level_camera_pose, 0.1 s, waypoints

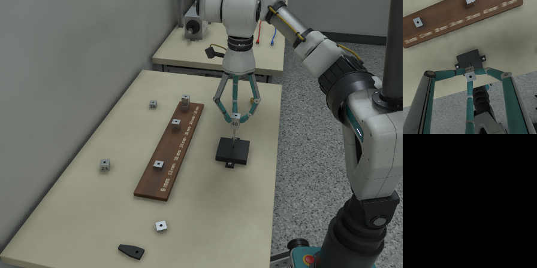R 94 535 765, 1 100 0, 87 0 49, 23, tips 0 -18 199, 14 10 199, -16 10 199. Base. Camera 667, 0 61 79, 100 0 0
R523634441501600500587500549023t500500500i500500500m500500500 B500500500

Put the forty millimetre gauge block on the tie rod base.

R524650441501600500587500549009t500511497i488492496m514490495
